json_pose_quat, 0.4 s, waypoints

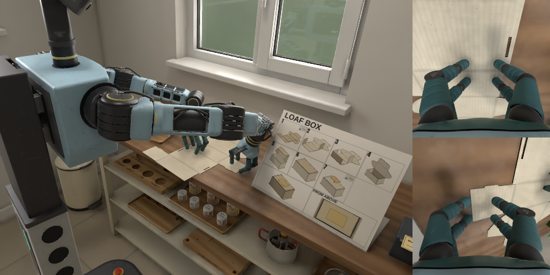R 581 -178 24, -2 37 -93, -5 93 37, 34, tips 18 -24 131, 19 25 131, -19 25 131, -19 -25 131. L 532 43 17, 0 0 -100, -5 100 0, 40, tips 19 28 131, 19 -28 130, -19 -28 130, -19 29 131. Base. Camera -220 -857 718, 59 65 -48, 75 -66 2
{"right": {"position": [0.581, -0.178, 0.024], "rotation": [0.003, 0.025, -0.982, -0.189], "gripper": 0.034, "thumb": [0.018, -0.024, 0.131], "index": [0.019, 0.025, 0.131], "middle": [-0.019, 0.025, 0.131], "ring": [-0.019, -0.025, 0.131]}, "left": {"position": [0.532, 0.043, 0.017], "rotation": [0.001, -0.024, 1.000, 0.002], "gripper": 0.040, "thumb": [0.019, 0.028, 0.131], "index": [0.019, -0.028, 0.130], "middle": [-0.019, -0.028, 0.130], "ring": [-0.019, 0.029, 0.131]}, "base": [0.000, 0.000, 0.000]}

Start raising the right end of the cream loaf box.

{"right": {"position": [0.581, -0.165, 0.032], "rotation": [0.003, 0.025, -0.981, -0.191], "gripper": 0.035, "thumb": [0.019, -0.026, 0.131], "index": [0.019, 0.026, 0.131], "middle": [-0.019, 0.026, 0.131]}, "left": {"position": [0.531, 0.044, 0.009], "rotation": [-0.002, -0.024, 1.000, 0.001], "gripper": 0.041, "thumb": [0.019, 0.029, 0.132], "index": [0.019, -0.029, 0.131], "middle": [-0.019, -0.029, 0.132], "ring": [-0.019, 0.028, 0.131]}}
